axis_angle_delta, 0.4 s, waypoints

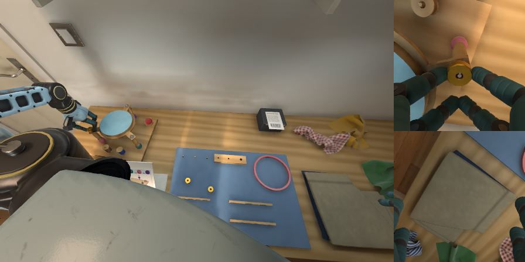R 377 -440 282, 0 0 -100, 50 87 0, 112, tips 19 -66 131, 19 66 131, -19 66 131, -19 -66 131. L 223 657 141, 7 5 -100, -58 82 0, 20, tips 19 18 130, 19 -18 131, -19 -6 131, -19 5 131. Base. Head 29 57. Camera 112 33 710, 47 26 -84, 48 -88 0

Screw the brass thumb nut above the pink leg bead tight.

right position: 0.0 0.1 0.0; rotation: -0.99 0.11 -0.03 0.1; index: 0.0 0.0 0.0; middle: 0.0 0.0 0.0; ring: 0.0 0.0 0.0
left position: 0.0 0.1 -0.1; gripper: 4.1; thumb: 0.0 1.1 0.0; index: 0.0 -1.1 0.0; middle: 0.0 -1.7 -0.1; ring: 0.0 1.8 -0.1
base: 0.0 0.0 0.0
head: 0.0 -0.1
